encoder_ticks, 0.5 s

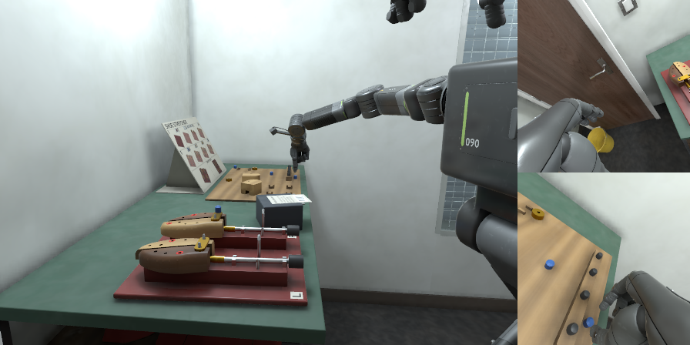R joints 65 90 -87 53 66 -64 88, 221 -853 56, 0 0 -100, -37 -93 0, 12, tips 15 28 124, 15 66 126, 6 43 74, -10 40 66, -21 39 59. L joints 135 56 -80 116 98 -105 66, 356 223 445, 0 0 -100, -100 -10 0, 96, tips 15 12 123, 21 -106 124, 4 -106 125, -13 -107 122, -28 -104 102. Torso joints 295. Base. Camera 604 560 361, -15 -96 -22, -99 15 0
2788,3074,1055,2651,2796,1321,3044,12,15,28,124,15,66,126,6,43,74,-10,40,66,-21,39,59,3585,2680,1138,3372,3167,856,2805,96,15,12,123,21,-106,124,4,-106,125,-13,-107,122,-28,-104,102,295,0,0,2048

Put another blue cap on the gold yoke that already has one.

2746,3045,1029,2622,2824,1368,3068,12,15,27,124,15,66,126,6,43,74,-10,40,66,-21,40,59,3585,2680,1138,3372,3167,856,2804,96,15,12,123,21,-106,124,4,-106,125,-13,-107,122,-28,-104,102,295,0,0,2048
